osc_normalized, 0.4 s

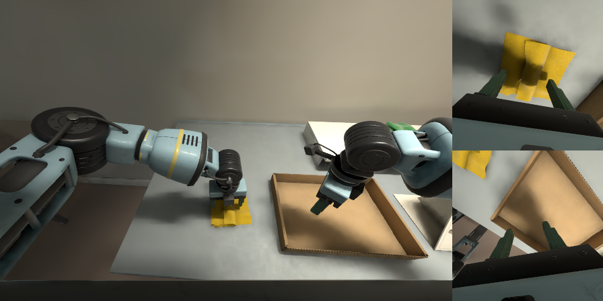R 372 -259 163, 0 0 -100, 76 -64 0, 60. L 425 -4 38, 0 1 -100, 8 -100 -1, 82. Base. Head 0 46. Camera 164 0 574, 70 0 -72, 0 -100 0

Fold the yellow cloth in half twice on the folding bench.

[0.000, 0.000, 0.000, 0.000, 0.000, 0.000, -0.10, 0.011, -0.048, 0.009, 0.000, 0.000, 0.000, -0.74, 0.000, 0.000, 0.000, 0.000, 0.000]
